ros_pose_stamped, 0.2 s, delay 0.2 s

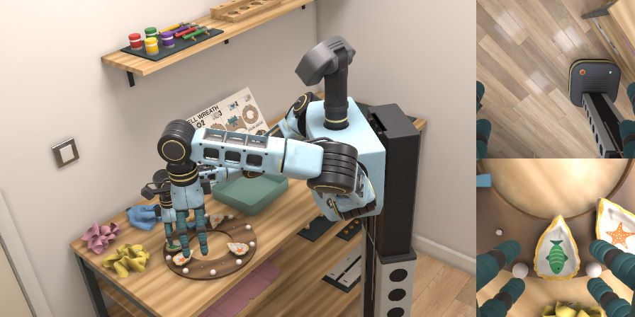R 570 -187 79, 0 0 -100, -2 100 0, 55, tips 19 -36 131, 19 35 131, -19 36 131, -19 -36 131. L 452 358 524, 0 0 -100, 0 -100 0, 112, tips 19 66 131, 19 -66 131, -19 -66 131, -19 66 131. Base. Camera 366 1255 1242, -2 -85 -53, -99 9 -10
right_pose: {position: {x: 0.5696, y: -0.1870, z: 0.0793}, orientation: {x: 0.012, y: -1.000, z: 0.001, w: 0.001}}
right_gripper: {position: 0.0545}
right_thumb: {thumb_x: 0.0190, thumb_y: -0.0356, thumb_z: 0.1307}
right_index: {index_x: 0.0186, index_y: 0.0351, index_z: 0.1312}
right_middle: {middle_x: -0.0186, middle_y: 0.0360, middle_z: 0.1308}
right_ring: {ring_x: -0.0186, ring_y: -0.0357, ring_z: 0.1312}
left_pose: {position: {x: 0.4521, y: 0.3579, z: 0.5240}, orientation: {x: 1.000, y: 0.000, z: -0.001, w: 0.001}}
left_gripper: {position: 0.1117}
left_thumb: {thumb_x: 0.0186, thumb_y: 0.0661, thumb_z: 0.1310}
left_index: {index_x: 0.0186, index_y: -0.0661, index_z: 0.1310}
left_middle: {middle_x: -0.0186, middle_y: -0.0661, middle_z: 0.1310}
left_ring: {ring_x: -0.0186, ring_y: 0.0661, ring_z: 0.1310}
base: {forward: 0.0000, left: 0.0000, turn_left: 0.000}

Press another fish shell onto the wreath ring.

right_pose: {position: {x: 0.5092, y: -0.2409, z: 0.1037}, orientation: {x: -0.034, y: -0.999, z: 0.001, w: 0.002}}
right_gripper: {position: 0.0549}
right_thumb: {thumb_x: 0.0190, thumb_y: -0.0359, thumb_z: 0.1309}
right_index: {index_x: 0.0186, index_y: 0.0354, index_z: 0.1307}
right_middle: {middle_x: -0.0186, middle_y: 0.0357, middle_z: 0.1307}
right_ring: {ring_x: -0.0186, ring_y: -0.0362, ring_z: 0.1312}
left_pose: {position: {x: 0.4518, y: 0.3577, z: 0.5242}, orientation: {x: 1.000, y: 0.000, z: -0.001, w: 0.001}}
base: {forward: -0.0001, left: -0.0001, turn_left: 0.000}
